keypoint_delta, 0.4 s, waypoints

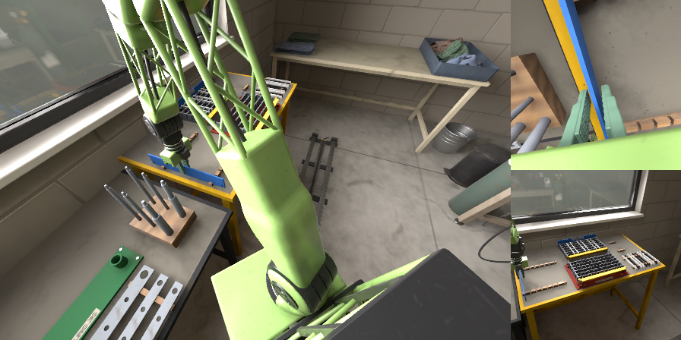R -291 594 507, 0 100 0, 37 0 93, 19. Base. Camera 627, 0 76 65, 100 0 0

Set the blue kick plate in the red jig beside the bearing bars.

R500500500507499518493499483 B500500500
